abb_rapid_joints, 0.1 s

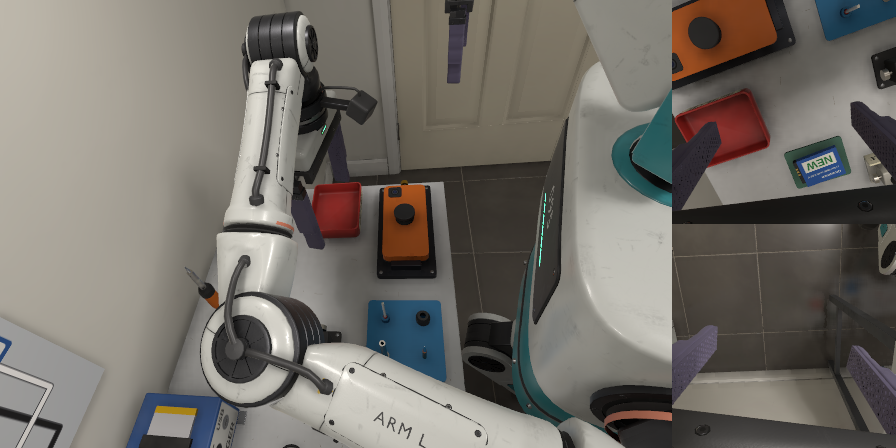R joints 20 119 -15 108 118 -89 4, 318 -486 158, 0 0 -100, -8 100 0, 128. L joints 93 -2 -67 76 88 -113 82, 435 -51 157, 0 0 -100, -8 100 0, 128. Torso joints 207. Base. Camera 206 285 601, 36 -53 -77, -92 -36 -18
T_ROB_R: MoveAbsJ [20.4,118.6,-14.7,108.0,117.8,-89.0,4.3], vmax, fine, tool0;
T_ROB_R: g_MoveTo 128.0;
T_ROB_L: MoveAbsJ [93.4,-1.7,-66.6,76.2,87.8,-113.5,82.4], vmax, fine, tool0;
T_ROB_L: g_MoveTo 128.0;
Set_torso [206.6];
Set_base [0.0,0.0,0.0];

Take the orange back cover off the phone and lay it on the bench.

T_ROB_R: MoveAbsJ [24.1,117.3,-17.5,110.8,116.3,-89.2,-3.4], vmax, fine, tool0;
T_ROB_R: g_MoveTo 88.0;
T_ROB_L: MoveAbsJ [94.9,-1.9,-70.6,77.9,90.9,-109.9,94.1], vmax, fine, tool0;
T_ROB_L: g_MoveTo 91.0;
Set_torso [207.7];
